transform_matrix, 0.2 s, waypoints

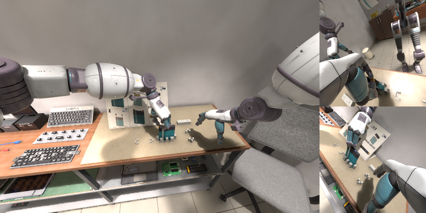R 491 -368 142, 0 0 -100, 97 23 0, 119, tips 21 -14 152, 30 130 154, 6 130 154. L 600 -135 132, 0 0 -100, 82 58 0, 2, tips 24 -41 133, 27 -72 135, 9 -55 93. Camera 204 -23 588, 77 -21 -61, -26 -97 0
right matrix: -0.234 0.972 -0.002 0.491 0.972 0.234 0.000 -0.368 0.001 -0.001 -1.000 0.142; gripper: 0.119; thumb: 0.021 -0.014 0.152; index: 0.030 0.130 0.154; middle: 0.006 0.130 0.154
left matrix: -0.579 0.815 0.001 0.600 0.815 0.579 0.000 -0.135 0.000 0.001 -1.000 0.132; gripper: 0.002; thumb: 0.024 -0.041 0.133; index: 0.027 -0.072 0.135; middle: 0.009 -0.055 0.093

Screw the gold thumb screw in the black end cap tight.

right matrix: -0.240 0.971 -0.002 0.492 0.971 0.240 -0.004 -0.368 -0.003 -0.003 -1.000 0.142; thumb: 0.021 -0.013 0.152; middle: 0.006 0.130 0.155
left matrix: -0.568 0.823 0.002 0.600 0.823 0.568 -0.004 -0.134 -0.004 -0.001 -1.000 0.132; gripper: 0.000; thumb: 0.025 -0.048 0.130; index: 0.028 -0.068 0.132; middle: 0.009 -0.055 0.089
